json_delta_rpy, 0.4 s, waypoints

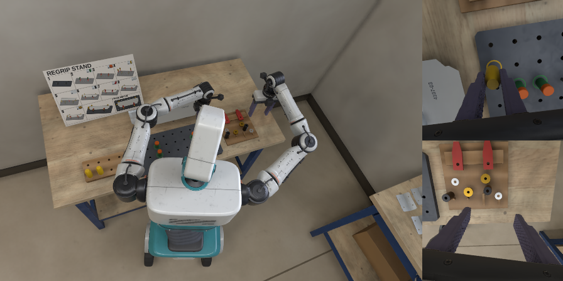R 519 -337 188, 0 0 -100, 18 -98 0, 77. L 527 -48 66, 0 0 -100, -93 -36 0, 25. Base. Camera -293 88 1328, 48 -14 -87, -1 -99 15

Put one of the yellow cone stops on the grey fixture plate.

{"right": {"position": {"x": -0.2, "y": 0.2, "z": 0.2}}, "left": {"position": {"x": 0.0, "y": 0.4, "z": -5.8}, "rotation": {"roll": -0.1, "pitch": 0.0, "yaw": 0.1}, "grip": 0.00}}
